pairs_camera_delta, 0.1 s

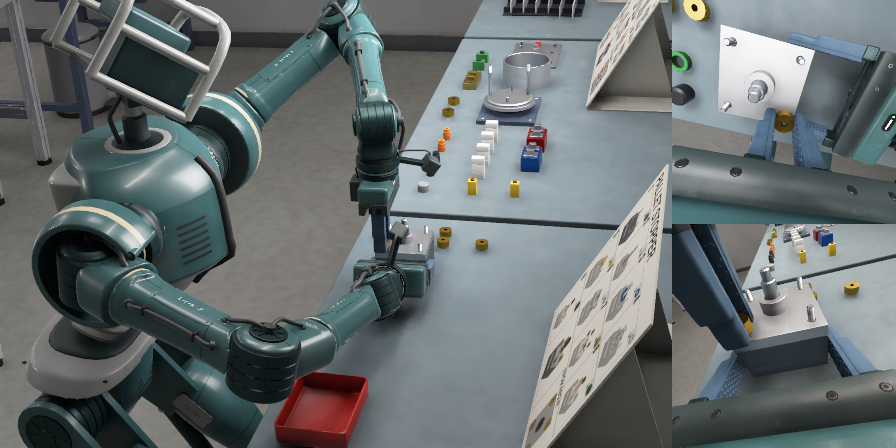R 109 68 1848, 24 -18 95, 97 5 -24, 84. L 75 28 1835, 7 89 46, -22 46 -86, 20. Base. Camera 943, -7 -89 -46

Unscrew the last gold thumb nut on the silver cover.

R: position x=+0 y=+0 z=+0 rotation rx=+0.3 ry=+0.2 rz=+0.1 grip=-10 | L: position x=+0 y=+0 z=-1 rotation rx=-1.9 ry=-25.1 rz=-13.0 grip=-20 | base forward=+0 left=+0 turn_left=+0.0
